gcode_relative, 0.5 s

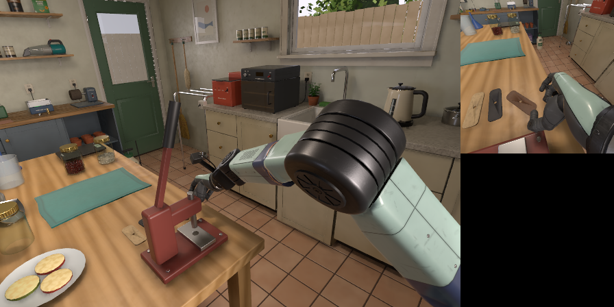R 446 535 44, -14 59 -80, 97 23 0, 29, tips 16 16 107, 16 78 108, 6 43 74, -10 40 66, -22 39 60. Camera -225 372 485, 92 3 -38, 1 -100 -6

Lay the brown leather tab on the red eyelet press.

G91 G1 X-4.3 Y28.3 Z-34.0
